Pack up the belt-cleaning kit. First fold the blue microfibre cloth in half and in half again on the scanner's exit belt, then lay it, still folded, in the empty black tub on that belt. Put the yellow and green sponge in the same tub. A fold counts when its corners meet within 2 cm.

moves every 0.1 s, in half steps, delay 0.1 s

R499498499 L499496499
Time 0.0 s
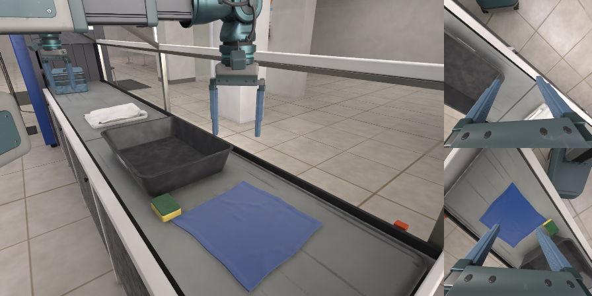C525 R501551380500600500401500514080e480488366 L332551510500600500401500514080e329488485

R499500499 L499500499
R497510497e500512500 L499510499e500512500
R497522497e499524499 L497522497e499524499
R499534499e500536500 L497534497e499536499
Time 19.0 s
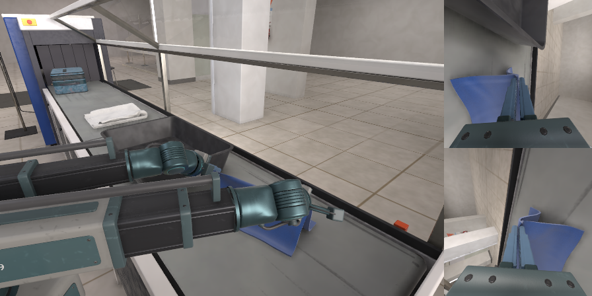C525 R549603389542555572466583457003e498568338 L490603431542555572535417543005e440568376

R518442527518496478500 L504444504518496478500
R513456518514498485500 L504458502514496485500
R505474509508498491500 L501474501508498491500
hold
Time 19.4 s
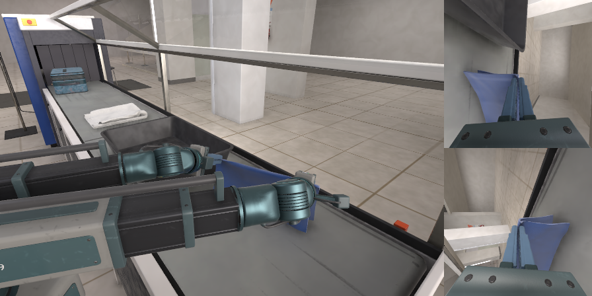C525 R553592395547538580480593468003e499568339 L491592432547538580520407532003e438568373

hold
hold
hold
hold
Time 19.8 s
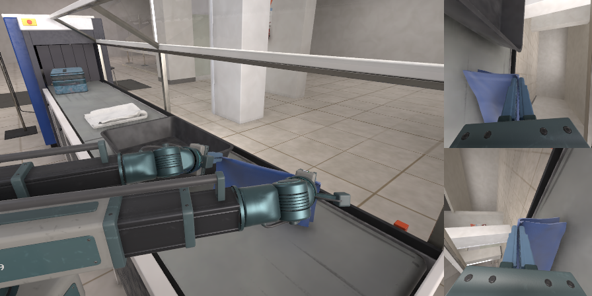C525 R554591395547536580482593469003e499568339 L491591432547536580518407531003e438568372

hold
hold
R496498496500500500500 L496500496499500501500
R486516478491500505500 L486518478491500505500
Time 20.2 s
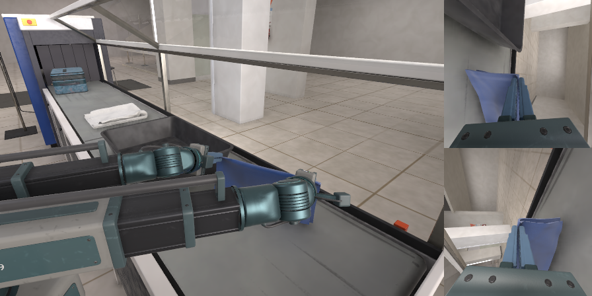C525 R554591395547536580482593468003e499568338 L491591432547536580518407531003e438568372

R474538459482500510500 L473538457482500510500
R468548448477500513500 L468550448477500513500
R468552448475500514500 L468554448474500515500
R469554447474500515500 L468556448474500515500
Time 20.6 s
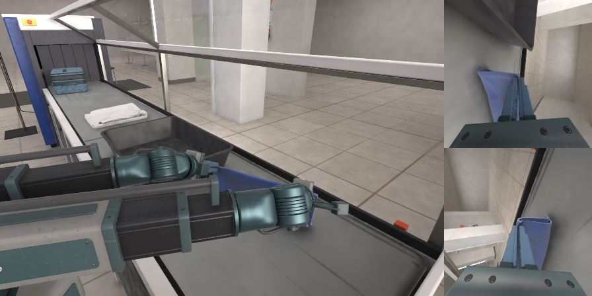C525 R549598388544548576476588459003e497568335 L487598424545548576524412541003e435568368

R468556446472500517500 L468556446472500517500
R468554446471500518500 L468554446471500518500
R466552447469500517500 L468554446471500518500
R465552445468500518500 L467552444469500517500
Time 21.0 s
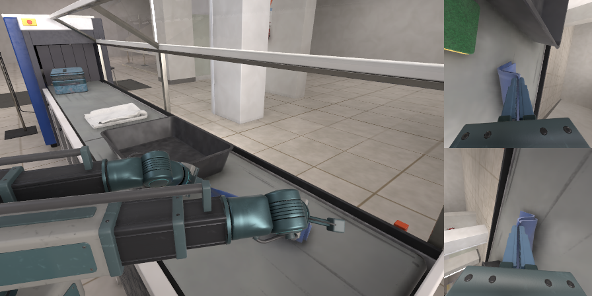C525 R542611375536569563465573441003e494568331 L480611412537569562535428559003e433568364

R465548443468500518500 L465548445468500518500
R465544443468500518500 L464546444469500519500
R465540443468500518500 L465540443468500521500
R465534440469500519500 L463536440468500518500
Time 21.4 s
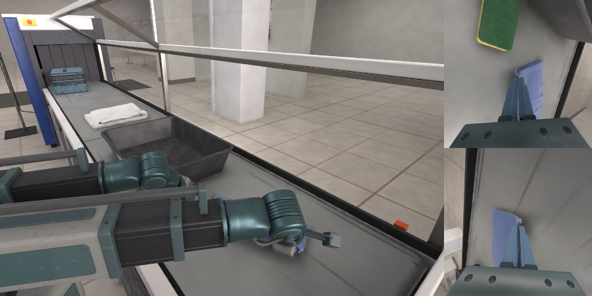C525 R535622363527585545457552426003e493568330 L472622399526585545543448574003e432568364

R465528440471500518500 L464528441469500517500
R472520453475500514500 L472520453475500514500
R479512470482500510500 L481512469482500510500
R490504485490500506500 L491504487490500506500
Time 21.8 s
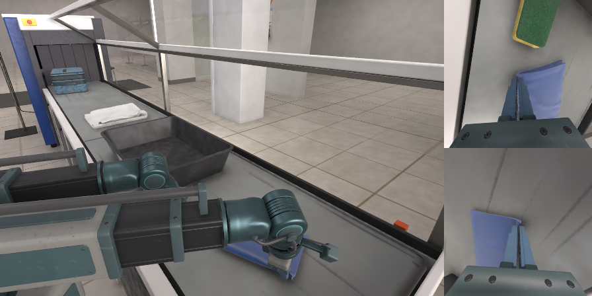C525 R529627353517594529453533419003e493568330 L467627389517594528548467581003e432568363

hold
hold
L497498500
hold
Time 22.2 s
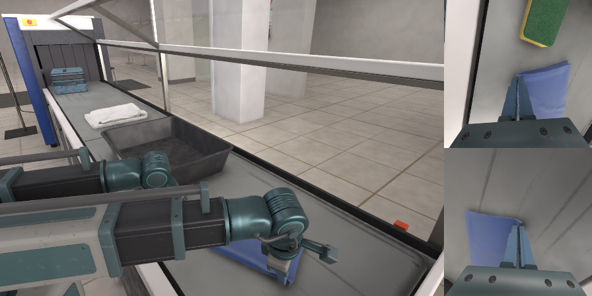C525 R528628351514596525452528417003e494568331 L465628387514596524549472583003e433568364

hold
R499496501500500500531 L499498499500500500531
hold
R499496499
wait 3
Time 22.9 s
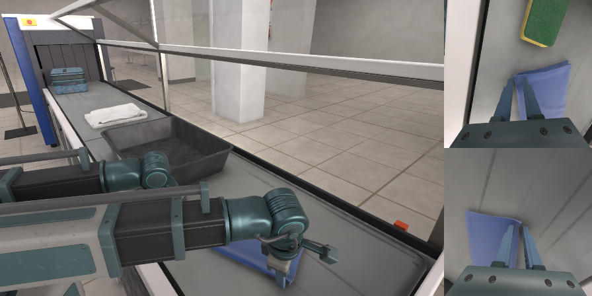C525 R528628351514596525452528417033e494568331 L465628387514596524549472583033e432568364

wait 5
L499496501
R499486501e499490501 L499486501e500490500
R499470501e499474501 L497470500e500474500
R499454499e499460499 L499454499e500460497
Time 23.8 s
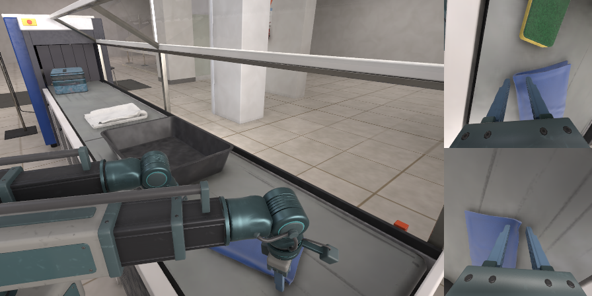C525 R528628351514596525452528417034e494567331 L465628387514596524549472583034e432567364

R499444499e497456497 L499446499e499456496
R497442500e497454497 L500444500e499454496
R497448500e499456501 L499448501e500456500
R499460499e503462503 L497460500e501462501
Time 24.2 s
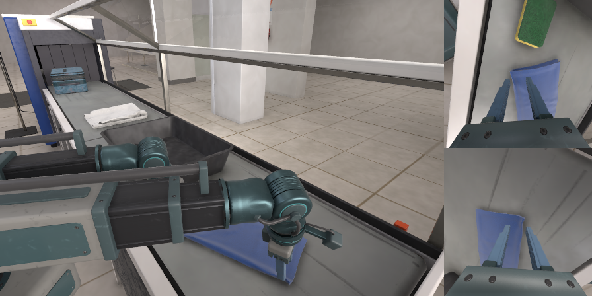C525 R528618351514596525452529417034e494558330 L466618387514596525549471583034e432558364

R500478500e503480503 L497478500e501480501
hold
hold
hold
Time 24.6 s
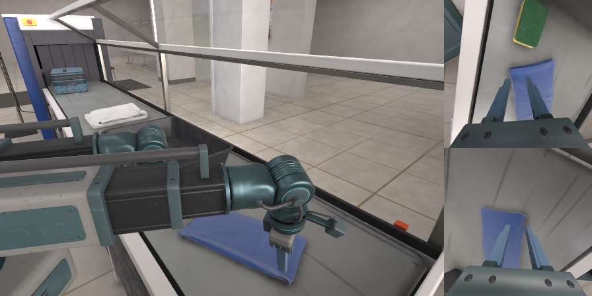C525 R528613351514596525452528417034e494553331 L465613387514596524549472583034e432553364

hold
R488496505503512503518 L513496502503514503518
R478496511505522506500 L528496505505530506500
R475496514504526507500 L535498506507538507500
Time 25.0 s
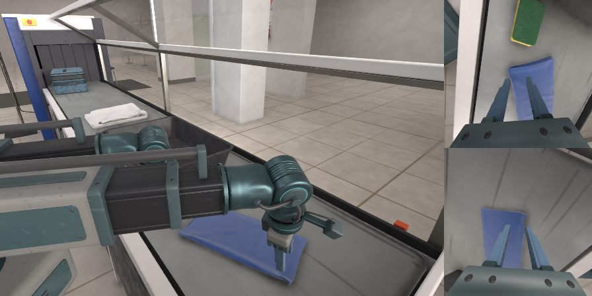C525 R527613352514596525447528420034e493553331 L467613388514596524555472579034e433553364

R476496516504526507500 L532498506505538506500
R476496516505526509500 L532496506505538506500
R475496514505526509500 L532496506507538507500
R475496514505526509500 L532496506505536509500
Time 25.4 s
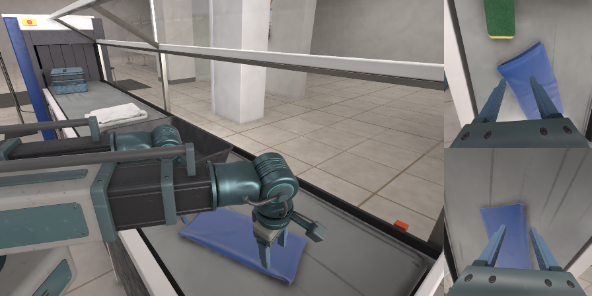C525 R522613355513596526431527433052e489553333 L475613389516596524576472558052e440553366

R475496514505526509500 L532496506505536509500
R475496514507526507500 L532496506507538507500
R475496514507526507500 L532496506505538506500
R477496513505526509500 L532496506505536506500
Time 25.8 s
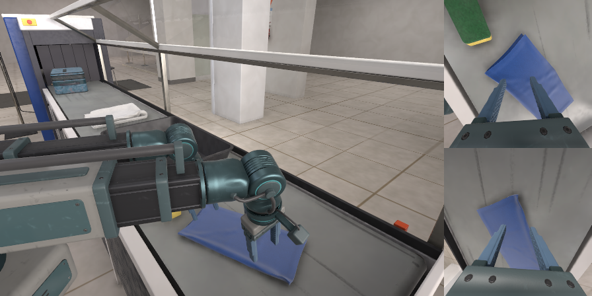C525 R516613359512595527416524452052e483553335 L483613391517596523592476530052e448553368

R477496513505526509500 L534496508507536507500
R475496514505524509500 L532496506508538506500
R474496515505524509500 L532496506508538506500
R476496516505526509500 L532496506507536507500
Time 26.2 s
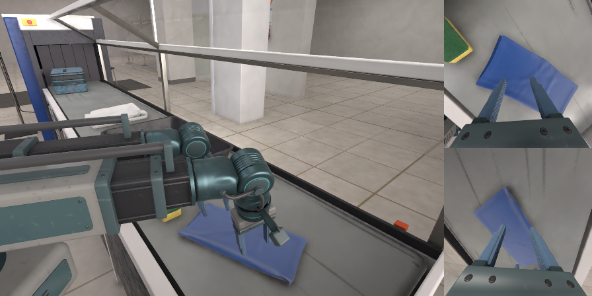C525 R511613362511595528407520469052e479553337 L491613392518595523598481502052e455553370

R478496514505526509500 L532496506507536507500
R475496514504526510500 L532496506508536506500
R475496514504526510500 L532496506508536506500
R475496514505526509500 L532496506507536507500
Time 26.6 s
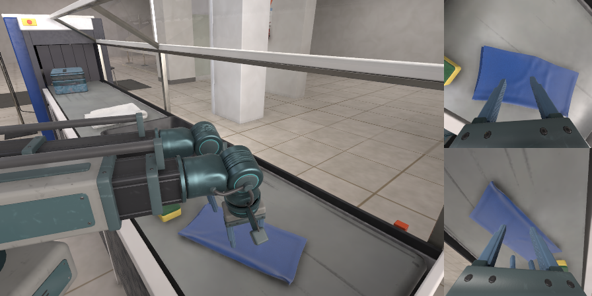C525 R507613364510595529402514487052e477553338 L497613394519595523597486478052e460553371

R475496514505526509500 L532496506507538507500
R475496514505524509500 L532496506508538506500
R477496513504524510500 L532496506507536505500
R477496513504526510500 L532496506508536506500
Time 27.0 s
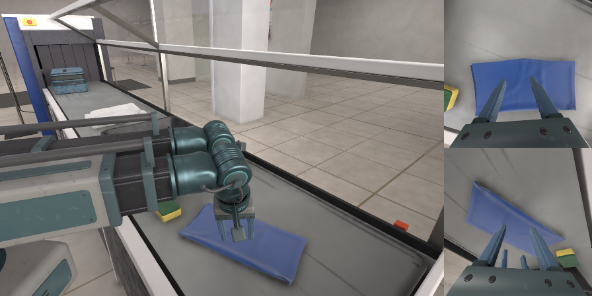C525 R502613368509595531400507506052e472553340 L504613395520595523587493452052e467553373

R478496514504524507500 L532496506508536506500
R481496512504520507500 L525496504507528505500
R485496508502514506500 L515496502503520503500
L506496500501510501500
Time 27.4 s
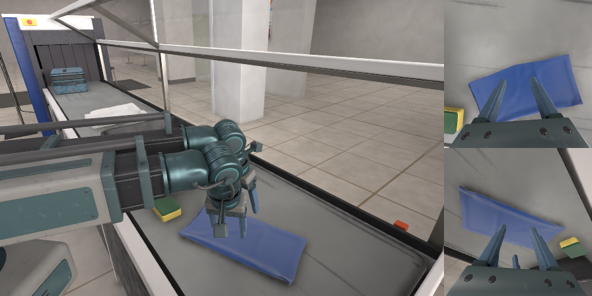C525 R497613370508595531403500523052e468553342 L511613396521595522573500431052e474553375

hold
L499496499
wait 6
R500496503500502500500 L507496507500502500500
R501496504 L513496515
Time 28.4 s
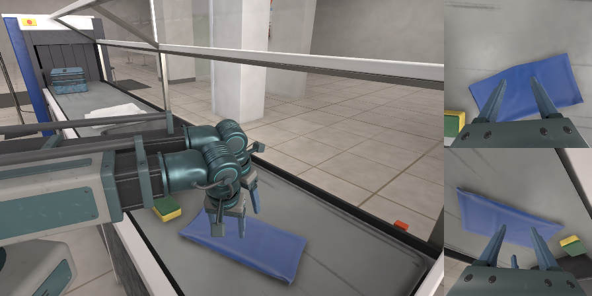C525 R497613371508595531403500524052e468553342 L511613396521595522572500431052e474553375

L509496513
R500496500
hold
hold
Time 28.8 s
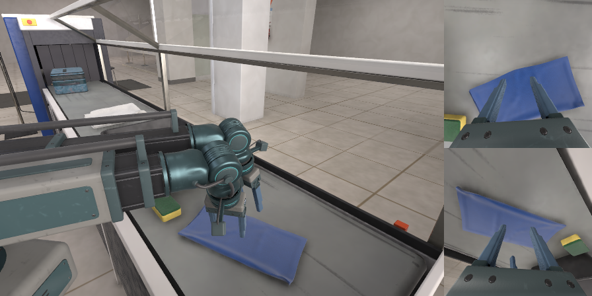C525 R498613371508595531403500525052e469553342 L513613399522595522571500430052e476553377

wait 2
R497500500 L499500499
R497514500e500516500 L500512500e501516499
R499530499e501532501 L500530500e503532500
R500546500e503542503 L499546499e504542502
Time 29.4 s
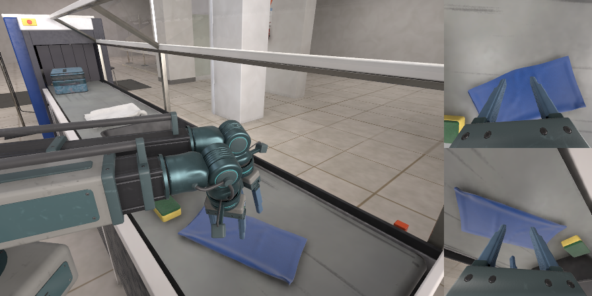C525 R498615371508595531403500525052e469554342 L513615399522595522572500430052e476554377

R500552500e502546506 L497552500e504546504
R497552500e501544504 L497552500e504544504
R497550500e501544501 L497550500e501544501
R497542500e500544497 L499542499e499544496
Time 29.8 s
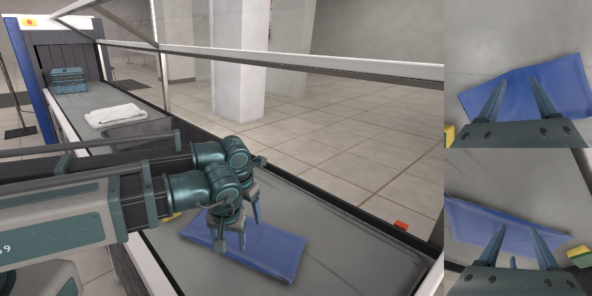C525 R498625371508595530403500524052e469564343 L513625399521595521572500430052e476564377

R499528499e499532496 L499526499e496532496
R499508499
R500500500500500500497 L500502500
R500500500499502501490
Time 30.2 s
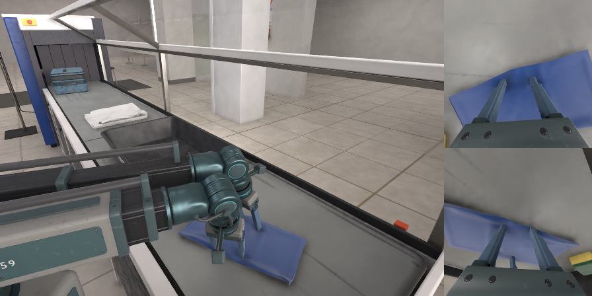C525 R498630371509594532403501524052e469571342 L513630399522595523571500430052e476571376

R500500500499502501490
R500500500499500501490
R497500500500500503508
hold
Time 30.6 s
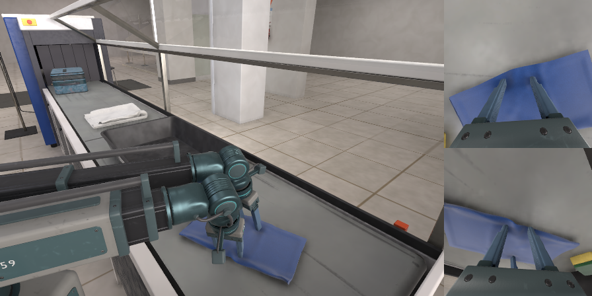C525 R498630371509595531403501525043e469571342 L513630399522595523571501430052e476571376

hold
hold
L499500499
R500494500e500494500 L499494499e499494501
R500484500e500484500 L499484499e499484501
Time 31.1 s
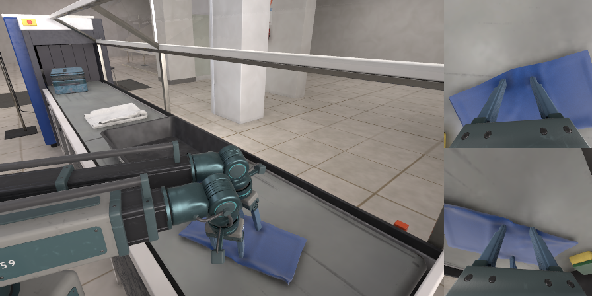C525 R498630371508595532403500525051e469571342 L513630399522595523571500430052e476571376

R500480500500500500500e501480499 L499480499e500480503
R499484499 L497484500
hold
hold
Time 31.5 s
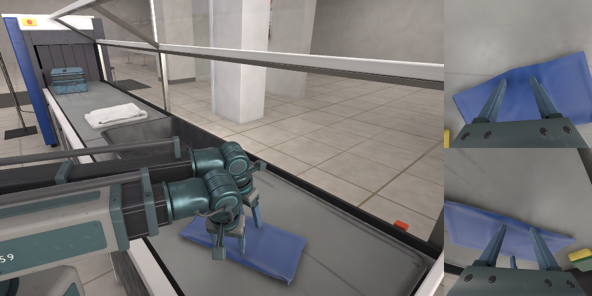C525 R498627371508595531403500525052e469568342 L513628399522595522571500430052e476568377

hold
R502496506
R505496512
R504496510 L500496500
hold
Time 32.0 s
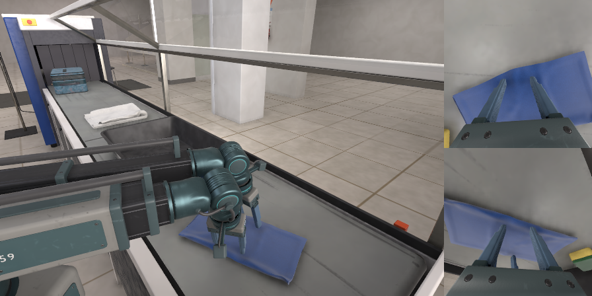C525 R499627373508595531403500525052e470568344 L513628399522595522572500430052e476568377

hold
hold
R499500499 L499500499
R499508499e503512500 L499508499e499512499
R500516500e501518501 L499514499e499518499
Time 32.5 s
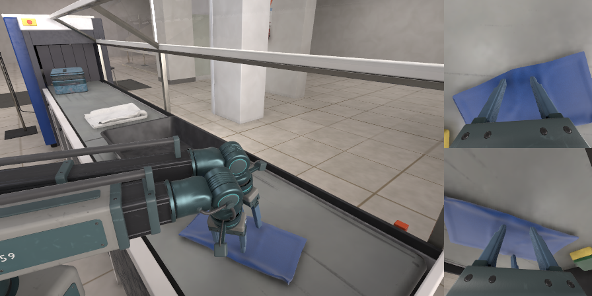C525 R499627373508595531403500525052e470568344 L513628399522595522572500430052e476568377

R499512501e501516501 L497512500e499516499
hold
hold
hold
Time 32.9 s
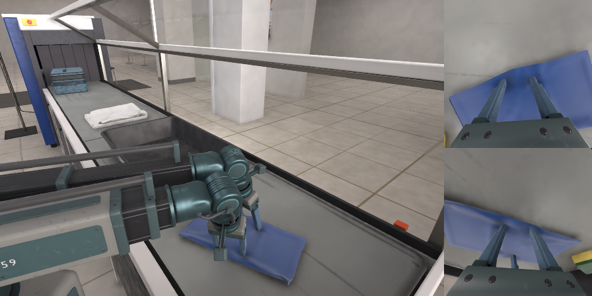C525 R499630373509594532403500525052e470571344 L513630399522595523571500430052e476571376

R497502500499500501490 L497502500499500501490
R497500500499500501490 L497502500499500501490
R497500500500500500490 L497502500497500500490
hold
L497502500499500501500
R500502500499500501490 L501502499499500501490
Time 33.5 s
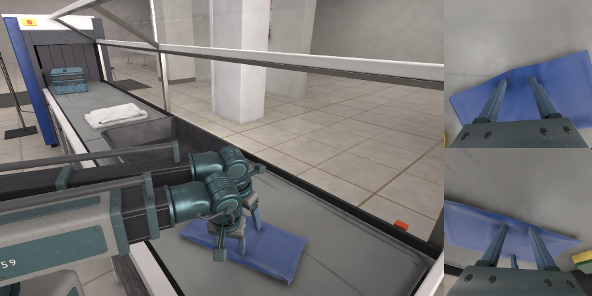C525 R499630373509594532403501525043e470571344 L513630399522595523571500430045e476571376

R500502500499500501490 L501502499497500500490
R500500500499500501490 L501502499497500500490
L501502499497500500490
L501502499499498501490
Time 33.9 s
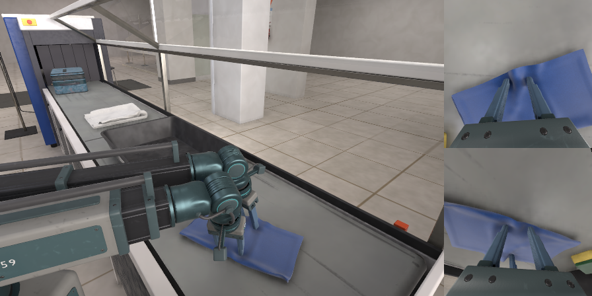C525 R499630373509594532403500525043e470571344 L513630399522595523571500430038e476571376

R500502500499500501490 L503500500499498501490
R500502500499500501490 L503500500497500500490
R500500500499500501490 L501502501499500499490
L501502501500500500490
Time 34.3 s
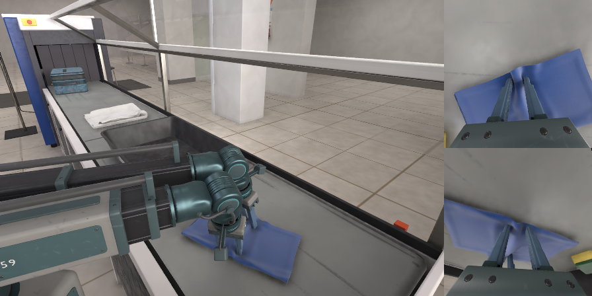C525 R499630373508595532403500525034e470571344 L513630398522595523571500430024e476571376

L503502500499500501490
R497500500500500500490 L504502502497500500491
R497502500499500501490 L503500503499498499492
R499502499499500501490 L503500503500498500493
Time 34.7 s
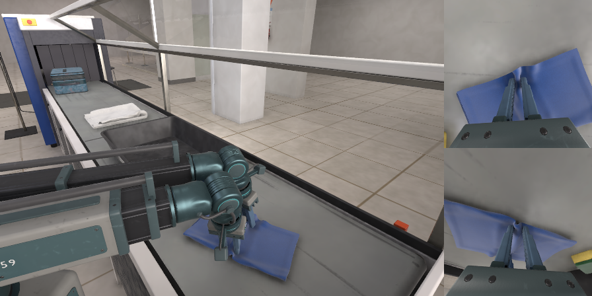C525 R499630373509594532403500525019e470571344 L513630398522595522571500430013e476571376

R499502499499500501491 L504502502500500500494
R499502499499500501493 L504502502499500501495
R499502499499500501494 L504500502497500500495
R499502499499500501494
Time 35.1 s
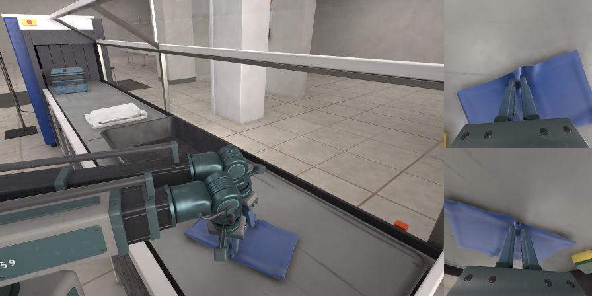C525 R499630373508594532403500525011e470571344 L513630398522595523571501430010e476571376

R499502499497500500494
R499502499497500500494
hold
hold
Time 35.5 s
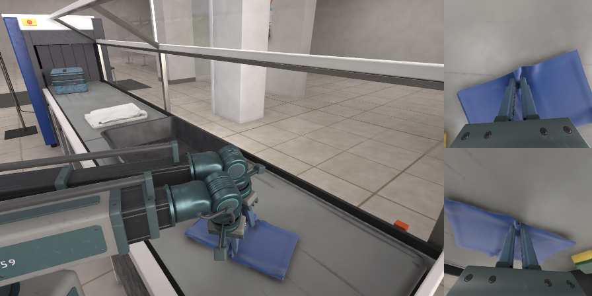C525 R499630373509594532403501525011e470571344 L513630398522595522571500430010e476571376

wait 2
R510494502505496490500 L508492509505494490500
R521486506511490479500 L513484518510488478500
R528480510514488474500 L517476522512484474495
R526476509512488474500 L514474522510486475500
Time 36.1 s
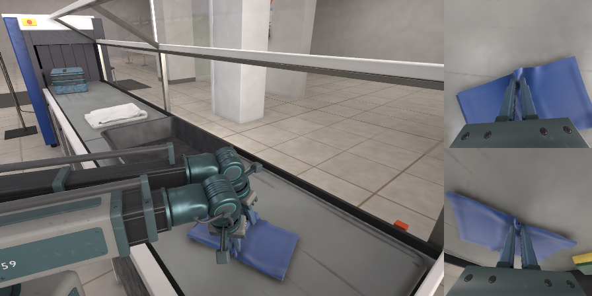C525 R502628374516591538402508521009e468571342 L514629400529592528575496434008e473571375

R514482504505492482500 L508478515507492483500
R503490500 L501488507502496493500
R499494499 L500492506
hold
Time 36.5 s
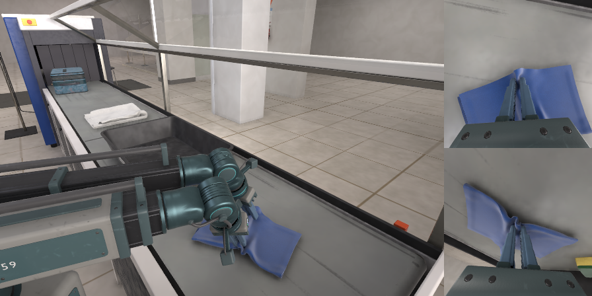C525 R505626376523588542403517517009e466571340 L516626402535588532578491438008e470571374

hold
hold
R511488504504494486505 L505486512502492487505
R526476509505488472500 L511474522504486478500
R533470511504486465500 L513468526505482472500
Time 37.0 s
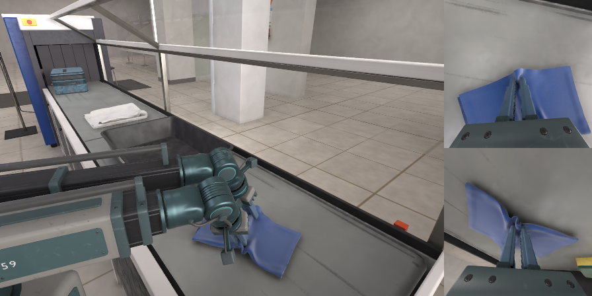C525 R507625376527585544404523514009e465571340 L517625403539586534579487440008e468571374

R536468514501486465500 L515466526505482472500
R535470515499486466500 L515468526502482472500
R537468515498486464500 L515468526499482472500
R539466517498486464500 L513466526499482472500
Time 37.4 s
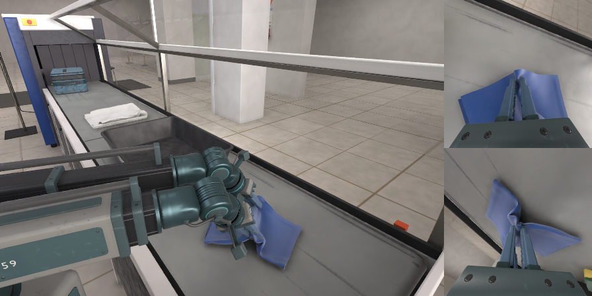C525 R514620379540578548410543506009e464571340 L520620407549578540582474449009e465571375

R539466517495488464500 L514464525499484472500
R540466518492488464500 L515464526498484470500
R541466520491488465500 L515464526496484471500
R543464521491488465500 L516464524496484471500
